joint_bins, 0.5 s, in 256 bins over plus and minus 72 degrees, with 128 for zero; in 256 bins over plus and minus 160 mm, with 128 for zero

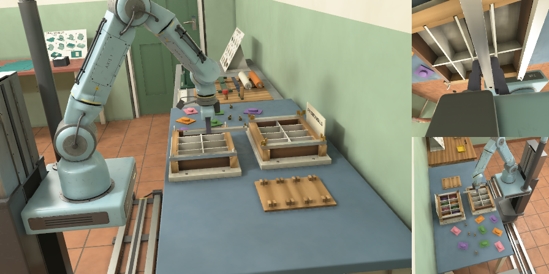R joints -10 25 16 118 -23 45 23, 456 170 123, 0 0 -100, -2 -100 0, 17. Torso joints 531. Base. Camera 409 -1046 603, 3 92 -39, 100 -6 -7

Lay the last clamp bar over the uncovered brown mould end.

101 134 128 117 126 134 152 1 128 128 128 128
